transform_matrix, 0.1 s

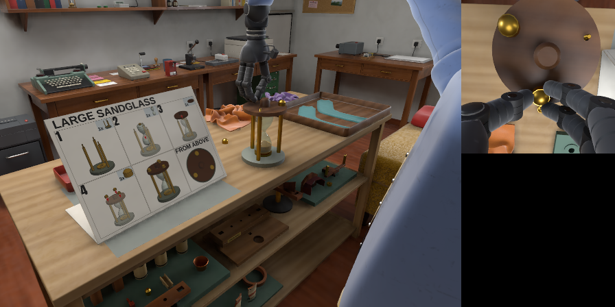R 685 -200 216, 0 0 -100, 6 100 0, 10, tips 0 -17 176, 15 16 178, -15 15 177. Base. Camera 25 578 493, 63 -64 -44, -71 -70 -1
matrix: -0.998 0.065 0.000 0.685 0.065 0.998 -0.001 -0.200 0.000 -0.001 -1.000 0.216; gripper: 0.010; thumb: 0.000 -0.017 0.176; index: 0.015 0.016 0.178; middle: -0.015 0.015 0.177
base: 0.000 0.000 0.000

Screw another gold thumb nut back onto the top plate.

matrix: -0.927 0.374 -0.002 0.685 0.374 0.927 -0.001 -0.199 0.001 -0.001 -1.000 0.215; gripper: 0.000; thumb: 0.000 -0.002 0.170; index: 0.015 0.004 0.173; middle: -0.015 0.004 0.173
